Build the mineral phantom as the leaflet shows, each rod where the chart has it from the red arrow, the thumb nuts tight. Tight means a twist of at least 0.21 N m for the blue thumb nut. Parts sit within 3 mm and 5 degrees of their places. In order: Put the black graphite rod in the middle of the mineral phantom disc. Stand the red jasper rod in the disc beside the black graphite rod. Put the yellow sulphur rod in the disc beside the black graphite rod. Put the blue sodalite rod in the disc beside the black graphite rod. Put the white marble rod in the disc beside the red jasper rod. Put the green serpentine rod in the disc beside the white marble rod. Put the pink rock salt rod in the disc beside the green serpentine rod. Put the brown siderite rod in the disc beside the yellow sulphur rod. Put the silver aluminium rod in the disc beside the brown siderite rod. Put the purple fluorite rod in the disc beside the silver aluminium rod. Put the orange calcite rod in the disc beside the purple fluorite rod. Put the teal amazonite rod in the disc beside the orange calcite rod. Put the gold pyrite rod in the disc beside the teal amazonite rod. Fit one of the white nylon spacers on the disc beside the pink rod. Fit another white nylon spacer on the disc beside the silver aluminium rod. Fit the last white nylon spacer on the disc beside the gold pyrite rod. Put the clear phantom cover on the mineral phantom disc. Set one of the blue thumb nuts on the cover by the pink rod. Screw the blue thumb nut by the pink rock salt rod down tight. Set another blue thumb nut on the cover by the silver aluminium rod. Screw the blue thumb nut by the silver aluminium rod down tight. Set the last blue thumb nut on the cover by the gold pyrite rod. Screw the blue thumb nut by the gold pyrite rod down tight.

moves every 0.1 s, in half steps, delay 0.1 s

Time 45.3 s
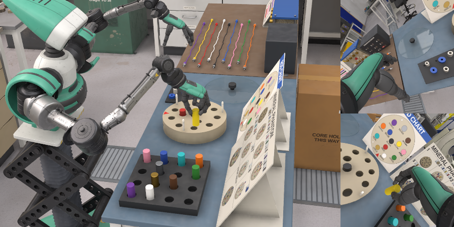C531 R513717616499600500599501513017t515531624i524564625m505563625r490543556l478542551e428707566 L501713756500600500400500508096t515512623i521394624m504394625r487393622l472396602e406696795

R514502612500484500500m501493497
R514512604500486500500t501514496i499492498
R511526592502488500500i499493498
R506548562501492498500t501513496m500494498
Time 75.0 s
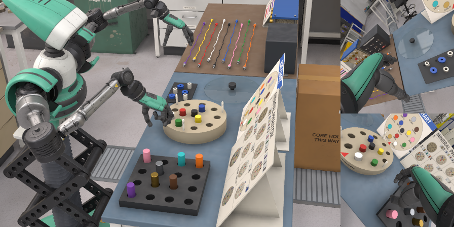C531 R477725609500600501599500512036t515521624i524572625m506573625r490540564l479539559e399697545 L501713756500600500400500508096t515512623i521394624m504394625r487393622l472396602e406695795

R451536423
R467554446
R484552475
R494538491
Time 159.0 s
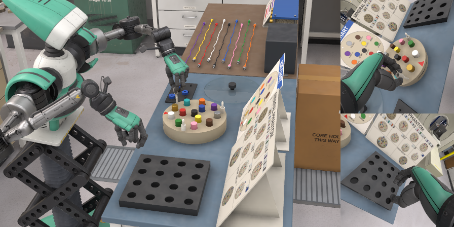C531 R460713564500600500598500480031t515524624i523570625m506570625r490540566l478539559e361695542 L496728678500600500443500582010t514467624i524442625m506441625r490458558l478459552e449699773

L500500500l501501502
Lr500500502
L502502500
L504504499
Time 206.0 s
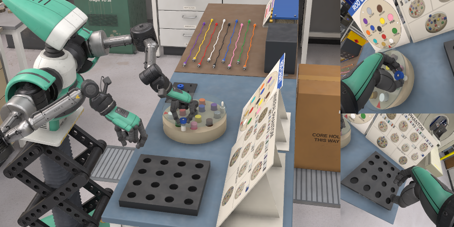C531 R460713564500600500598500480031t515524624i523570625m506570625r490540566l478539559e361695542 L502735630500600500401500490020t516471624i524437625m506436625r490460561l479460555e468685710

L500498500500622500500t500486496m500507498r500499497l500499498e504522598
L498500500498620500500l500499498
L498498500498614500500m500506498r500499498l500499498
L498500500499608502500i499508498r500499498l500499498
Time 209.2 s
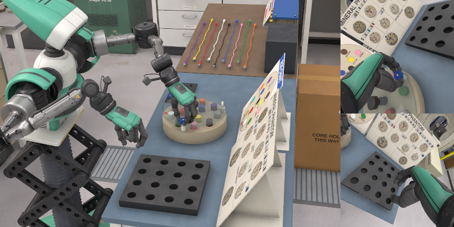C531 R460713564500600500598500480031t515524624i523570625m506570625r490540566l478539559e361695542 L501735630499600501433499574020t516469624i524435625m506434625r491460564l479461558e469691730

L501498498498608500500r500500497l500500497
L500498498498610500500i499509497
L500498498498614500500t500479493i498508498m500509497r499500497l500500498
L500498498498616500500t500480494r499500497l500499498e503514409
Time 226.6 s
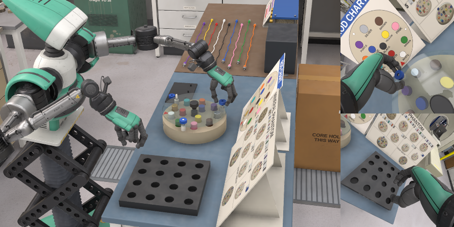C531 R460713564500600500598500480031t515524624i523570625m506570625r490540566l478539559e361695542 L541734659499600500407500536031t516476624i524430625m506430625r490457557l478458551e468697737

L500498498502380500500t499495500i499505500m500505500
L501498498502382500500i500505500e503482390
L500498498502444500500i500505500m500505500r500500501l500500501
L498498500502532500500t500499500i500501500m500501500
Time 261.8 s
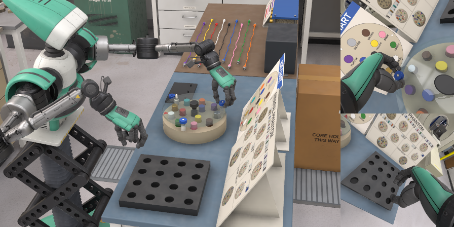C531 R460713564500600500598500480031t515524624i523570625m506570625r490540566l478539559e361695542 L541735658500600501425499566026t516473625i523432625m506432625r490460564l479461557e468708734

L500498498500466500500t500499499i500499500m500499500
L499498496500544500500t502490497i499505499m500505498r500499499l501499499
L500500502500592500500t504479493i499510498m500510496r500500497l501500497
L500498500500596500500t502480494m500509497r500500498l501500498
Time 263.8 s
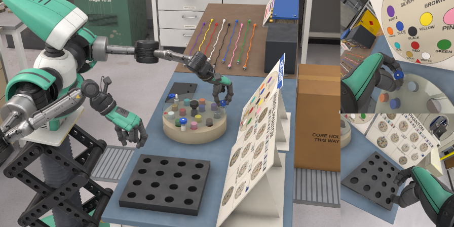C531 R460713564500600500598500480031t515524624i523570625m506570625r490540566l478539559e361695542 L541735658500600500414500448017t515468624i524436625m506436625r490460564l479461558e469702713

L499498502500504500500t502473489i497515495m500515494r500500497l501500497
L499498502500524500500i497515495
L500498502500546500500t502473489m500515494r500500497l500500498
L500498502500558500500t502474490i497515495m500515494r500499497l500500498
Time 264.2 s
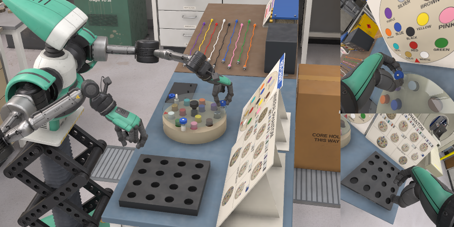C531 R460713564500600500598500480031t515524624i523570625m506570625r490540566l478539559e361695542 L541735658500600500410500457018t515469624i524436626m506436626r490460561l479461555e469703715

L500498502500560500500e500506560
L500498500500560500500t502475490i497513495m500514494r500499498l500499498
L500498500500560500500
L500498500498562500500t500476491i498513496m500513495r500499498
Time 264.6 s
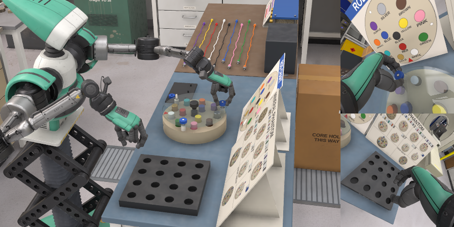C531 R460713564500600500598500480031t515524624i523570625m506570625r490540566l478539559e361695542 L541735658500600501400500497019t516470624i524436625m506436626r490459558l479460553e470704726

L500498500498562500500m500513494l500499499
L500498498498560500500t500474490r500499499
L500498498498560499500r500498499l500499499
L500498498498562499500e496502519
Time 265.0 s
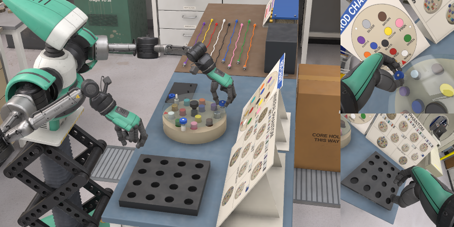C531 R460713564500600500598500480031t515524624i523570625m506570625r490540566l478539559e361695542 L541735658500600501407499537019t516470624i524436626m506436626r490458556l478459551e469707733

L498498499500562500500
L498498499500562500500t497474490
L497500497500562500500
L498500499500562500500
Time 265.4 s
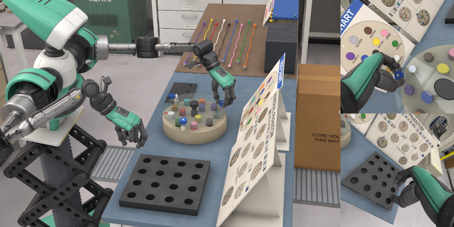C531 R460713564500600500598500480031t515524624i523570625m506570625r490540566l478539559e361695542 L541735658500600500431500572019t519470624i524436626m506436625r490457556l478459551e468707735

L498500499500558500500t494474490r499500500
L498500499500546500500
L498500499500532500500
L498500499500524500500t491474490m500512495
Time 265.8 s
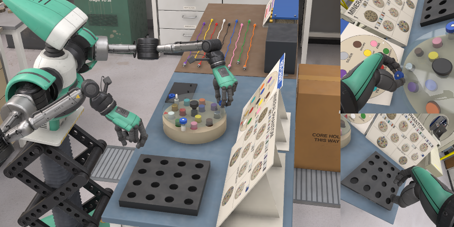C531 R460713564500600500598500480031t515524624i523570625m506570625r490540566l478539559e361695542 L541735658500600500459500591018t520470624i524437625m506437625r490457556l478459551e469707730

L498500499500522500500
L498500499500522500500
L495500497500522500500t490474490
L496500499502522500500
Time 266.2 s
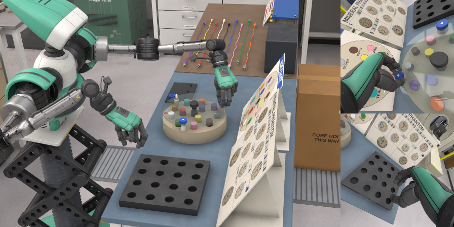C531 R460713564500600500598500480031t515524624i523570625m506570625r490540566l478539559e361695542 L541735658500600499473500596018t520470624i524436626m505438625r490457556l478459551e469706727

L498498500500496500500
Lt489474489
hold
hold
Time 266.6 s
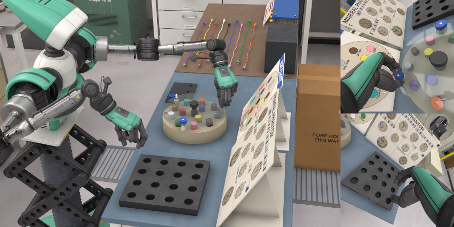C531 R460713564500600500598500480031t515524624i523570625m506570625r490540566l478539559e361695542 L541735658500600499472501596019t516470624i524437625m505437625r490457556l478459551e469706727

L500500498
Lt496483494i499508497m500507497
L500498498500500500500t499496499i500502500m500502500
Lt500501500i500499500m500499500
Lt500501500i500498500m500498500
L498496500t499501500i500498500m500497500
L498482500t499501500i500497500m500497500
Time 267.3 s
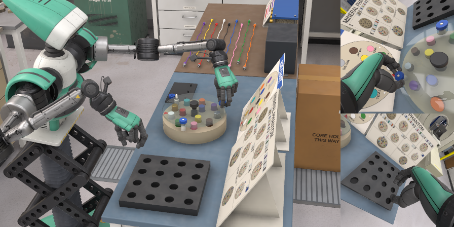C531 R460713564500600500598500480031t515524624i523570625m506570625r490540566l478539559e361695542 L541735658500600499472501596023t516474625i524436626m505436625r490457556l478459551e469706726

L495460505t499505500i500493500m500493500r500501502l500501501
L484436518t499510499i500491500m501491500r501503503l501503503
L473430533502496500500t499508500m501492500r500502506l501502505
L466450541502484500500t500504500r500501504l501501503
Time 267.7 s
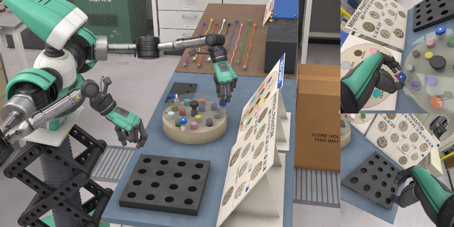C531 R460713564500600500598500480031t515524624i523570625m506570625r490540566l478539559e361695542 L540728659500600499472501596034t515478625i524429626m505429625r490459557l478460552e469704728

L460478546500472502500t500499500l500500502
L446496560500464502500r500499504l500499503e472522601
L433498573500462502500t500499500e459516616
L424500579500460502500l500499503
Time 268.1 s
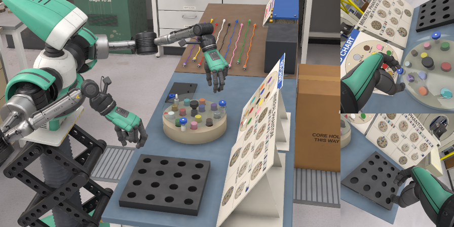C531 R460713564500600500598500480031t515524624i523570625m506570625r490540566l478539559e361695542 L532721669501600500457500590041t515481624i524425626m506425625r490459562l478461556e466705743

L420500580500460502500m500501500r500500502l500500502
L422498580500462502500r500501501
L423500582500462502500l501501501
L425500581500460502500
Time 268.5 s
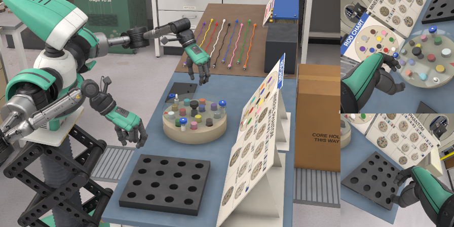C531 R460713564500600500598500480031t515524624i523570625m506570625r490540566l478539559e361695542 L517721684501600500434501575041t515481625i524425626m506425625r490459566l478460559e455707765

L430500576500460502500t500499500i500501500
L444500560500460502500
L455506545501464504500
L461516544501468504500
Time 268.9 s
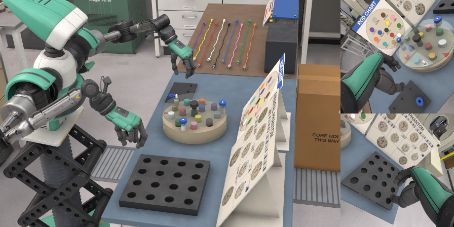C531 R460713564500600500598500480031t515524624i523570625m506570625r490540566l478539559e361695542 L503721699501600500416501555040t515481625i524426626m506426625r490460566l479461560e441704780

L460534546500478502500
L459562545500488500500
L463584535
L478590520
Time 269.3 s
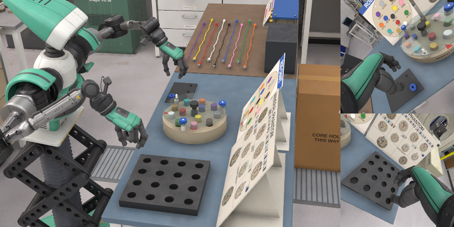C531 R460713564500600500598500480031t515524624i523570625m506570625r490540566l478539559e361695542 L495728708500600500408500540040t515481625i524426626m506426625r490460566l479461560e428701788

L492580508500500502500
L498558500
L500536500
hold
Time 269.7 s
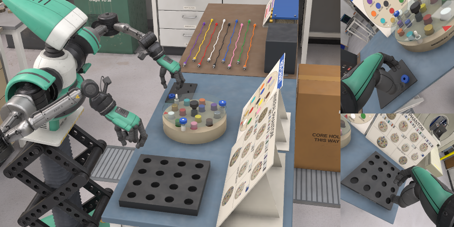C531 R460713564500600500598500480031t515524624i523570625m506570625r490540566l478539559e361695542 L492744710499600500408499540040t515480625i524426626m506426625r490460566l479461560e422699791

hold
hold
L500500500
hold
L500506502
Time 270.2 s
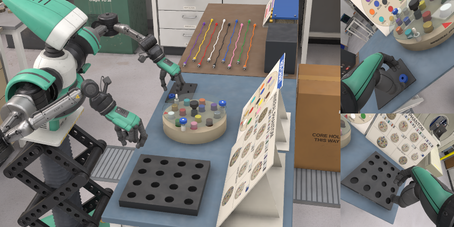C531 R460713564500600500598500480031t515524624i523570625m506570625r490540566l478539559e361695542 L492746710500600500408499540040t515480625i524426626m506426625r490460566l479461560e422700791

L499514506t500499500i500502500m500501500
L498524509t500496500m500502500
L497532507t500499500m500501500
L499530502t500495500i500506500m500505500
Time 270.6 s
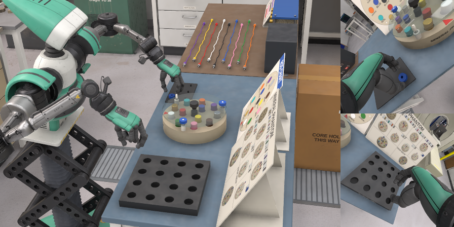C531 R460713564500600500598500480031t515524624i523570625m506570625r490540566l478539559e361695542 L492749711500600500408499540038t515480625i524427626m506427625r490460566l479461560e421699791

L500526502t500495500
L500514502i500506500m500505500
L500506500t500495500i500505500m500505500
Lt500495500m500505500
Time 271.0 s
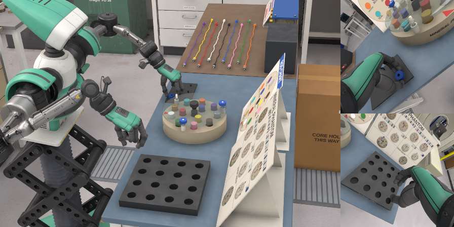C531 R460713564500600500598500480031t515524624i523570625m506570625r490540566l478539559e361695542 L492754712499600500408499540027t515474625i524433626m506431625r490460566l479461560e420700791

Lt500494499i499504499m500502499
Lt501488497i499506498m500503498r500500497l500500498
L500496500l501500497
L500484500i499508498m500505499r500500497
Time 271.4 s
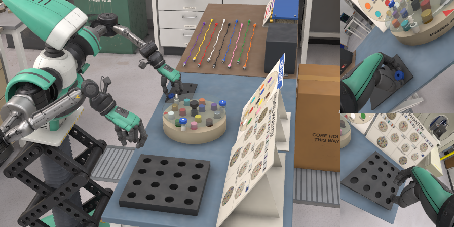C531 R460713564500600500598500480031t515524624i523570625m506570625r490540566l478539559e361695542 L492754712500600500408499540022t515471625i524435626m506435625r490460565l479461559e421700791

L500462500r500500497l501499497
L500434502t501491498m500504499r500500497
L500410502t501492498i499507498m500503499l500500498
L500396498r500500497l500500498
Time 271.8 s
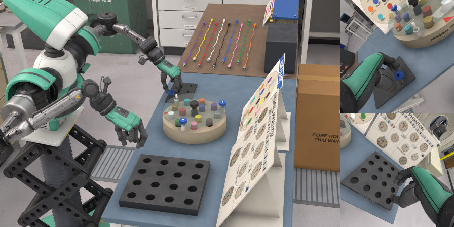C531 R460713564500600500598500480031t515524624i523570625m506570625r490540566l478539559e361695542 L492747712500600500408500540021t515471624i524436626m506436625r490460561l479460556e420699791

L500394484l500500498
L506408457500504500500t501491498r500499497l500499498e565516472
L513428431500508500500i499506499l500499498
L513458409500512502500
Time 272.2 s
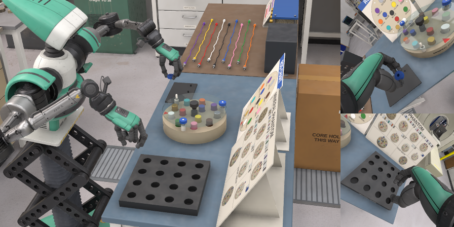C531 R460713564500600500598500480031t515524624i523570625m506570625r490540566l478539559e361695542 L492727708500600500408500540021t515472625i524436625m506436625r490460558l479460553e426700789

L515482396500514502500
L516498392500516500500t501494499i499505499m500501500r499499499l500499499
L514508400500514498500i499504499r499499500l500499500
L509530426r500499501l500500501
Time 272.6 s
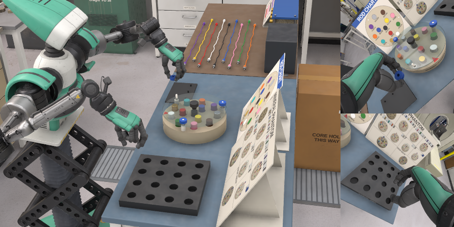C531 R460713564500600500598500480031t515524624i523570625m506570625r490540566l478539559e361695542 L495722689499600500413499549021t515472625i524436626m506436625r490459557l478459552e447705775

L506544455500504498500
L504540481t502495499r500500502l501501502e503510495
L501528496
Lm500501500r500500502
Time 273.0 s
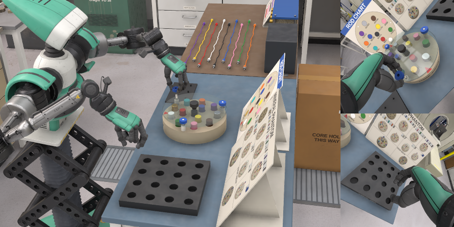C531 R460713564500600500598500480031t515524624i523570625m506570625r490540566l478539559e361695542 L496729678500600501415499552021t515472625i524436626m506435625r490458558l478459553e453709768

Lt500496499i499504499l500500501
Lr500500501
Lr500501501l500500501
hold
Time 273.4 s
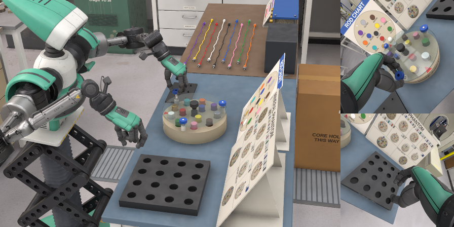C531 R460713564500600500598500480031t515524624i523570625m506570625r490540566l478539559e361695542 L497730678500600500415500552022t515472625i524436626m506435625r490458560l478460554e452709768

L500502500t501495499
L502508500
L502512500
L500512502
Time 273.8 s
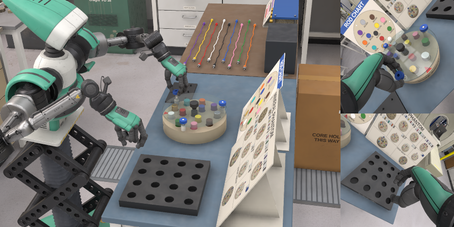C531 R460713564500600500598500480031t515524624i523570625m506570625r490540566l478539559e361695542 L497731678500600500415500552022t515472625i524436626m506435625r490459561l478460555e452709768

L500512502
L500512500
L500512500
hold
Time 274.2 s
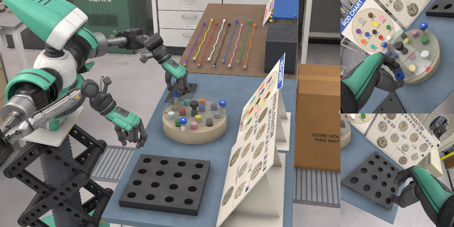C531 R460713564500600500598500480031t515524624i523570625m506570625r490540566l478539559e361695542 L497734678500600500415500552022t516472625i524436626m506435625r490459561l478460555e452710769

hold
L500502500500540502500
L500504500500580502500t500494499
L500502500500604500500
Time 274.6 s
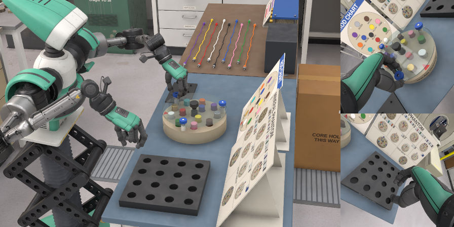C531 R460713564500600500598500480031t515524624i523570625m506570625r490540566l478539559e361695542 L497734678499600501424499565022t516472625i524436626m506436625r490459561l478460555e451711769

L500502500500606500500r500499499
L500502500498608500500
L500502500498608500500t499495499
L500502500498608500500t499496499
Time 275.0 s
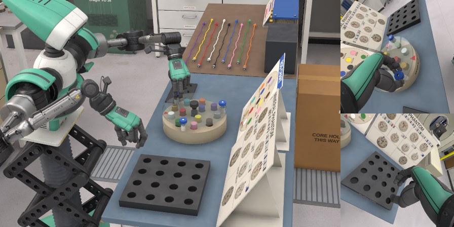C531 R460713564500600500598500480031t515524624i523570625m506570625r490540566l478539559e361695542 L497734678500600501486499599021t516472625i524436626m506435625r490458560l478460555e452712768

L500502500500608500500
L500502500500608500500e547494421
L500500500500600502500t500497499i500503499m500501499
L498498500500566502500t500499500i500501500m500501500
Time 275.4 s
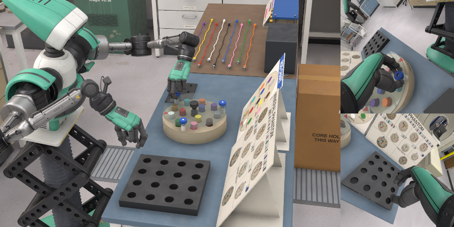C531 R460713564500600500598500480031t515524624i523570625m506570625r490540566l478539559e361695542 L497734678501600500556500583021t516472625i524436626m506435626r490458560l478460555e460714756

L498498499500520500500t500501500i500499500m500499500
L498498500500458500500t500501500i500498500m500498500
L498498500502410500500t500501500i500497500m500497500
L498500500500384500500t500502500i500497500m500497500e449500590
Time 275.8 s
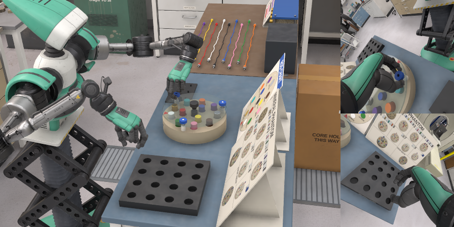C531 R460713564500600500598500480031t515524624i523570625m506570625r490540566l478539559e361695542 L497734678500600500556500583025t516474625i524434626m506434625r490458560l478460555e462713751

L498498500500378498500t500504500i500494500m500495500r500500501l500500501
L498498500498378499500t500503500i500496500m500497500r500500502l500501502
L498498499498378500500r500500503l501501503
L498498499498380500500l501501503
